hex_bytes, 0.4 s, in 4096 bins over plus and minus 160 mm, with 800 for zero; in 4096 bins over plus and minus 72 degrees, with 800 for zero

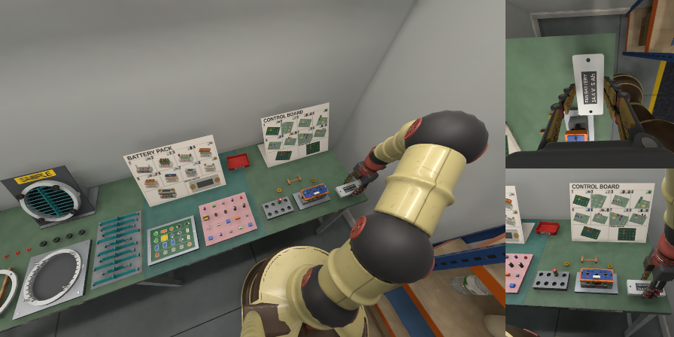R 511 862 453, -1 100 0, 32 0 -95, 57. Base. Camera 941, 0 83 56, 100 0 0

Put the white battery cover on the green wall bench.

80980C9EA800800800A39800800800
